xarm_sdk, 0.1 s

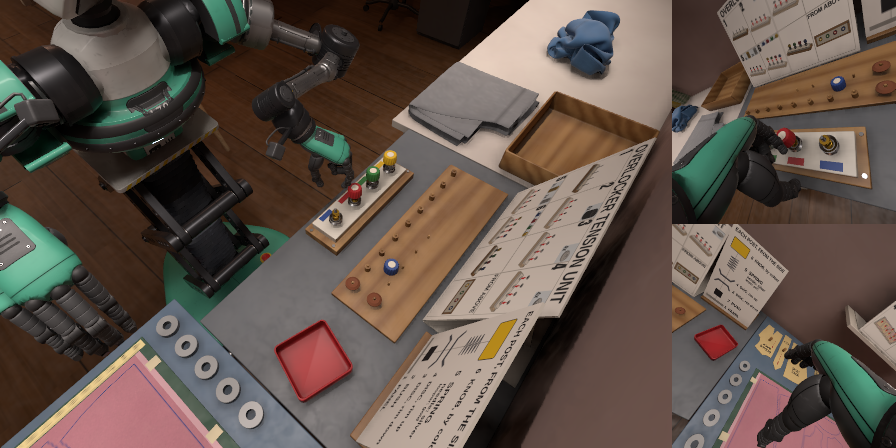R 451 -281 1122, 0 0 -100, 100 0 0, 96, tips 15 -12 123, 21 106 124, 4 106 125, -13 107 122, -28 104 102. L 415 176 897, 1 0 -100, -82 -57 -1, 24, tips 15 -18 125, 15 -71 125, 6 -44 74, -10 -40 66, -22 -39 59. Base. Camera 793 -237 1525, -39 43 -81, 76 65 -3
right.set_servo_cartesian([450.5, -281.2, 1122.1, 180.0, -0.1, 90.0])
right.set_gripper_position(850)
right.move_thumb(15.0, -12.0, 123.1)
right.move_index(21.1, 105.7, 124.2)
right.move_middle(4.0, 106.2, 125.3)
right.move_ring(-12.5, 106.7, 121.6)
right.move_little(-28.1, 104.4, 102.2)
left.set_servo_cartesian([414.5, 176.3, 896.9, -179.5, -0.4, -55.2])
left.set_gripper_position(213)
left.move_thumb(14.7, -18.1, 124.5)
left.move_index(15.4, -70.7, 124.8)
left.move_middle(6.5, -43.7, 74.1)
left.move_ring(-9.8, -40.2, 65.8)
left.move_little(-21.5, -39.2, 59.0)
base.move(0.0, 0.0, 0.0)

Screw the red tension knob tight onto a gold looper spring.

right.set_servo_cartesian([451.6, -280.6, 1121.7, 180.0, 0.0, 90.0])
right.move_thumb(14.9, -11.9, 123.1)
left.set_servo_cartesian([420.4, 197.2, 895.6, -179.8, -0.2, -55.1])
left.set_gripper_position(219)
left.move_thumb(14.8, -18.2, 124.5)
left.move_index(14.4, -73.7, 124.8)
left.move_middle(6.5, -43.7, 74.2)
left.move_ring(-9.8, -40.7, 65.8)
left.move_little(-21.7, -39.3, 58.4)
base.move(-0.2, 0.3, 0.0)
